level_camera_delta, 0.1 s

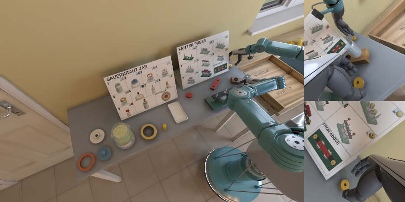R 606 794 868, 0 100 0, -64 0 76, 50, tips 15 15 124, 21 79 126, 4 80 125. L 634 818 607, 0 100 0, 42 0 -91, 49, tips 15 -15 124, 21 -78 125, 4 -79 125. Base. Camera 846, -3 84 54, 100 4 0

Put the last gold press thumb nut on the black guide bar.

R500500500500500500501t500500500i500500500m500500500 L501510500500500500479t500488500i500512500m500511500 B500500500
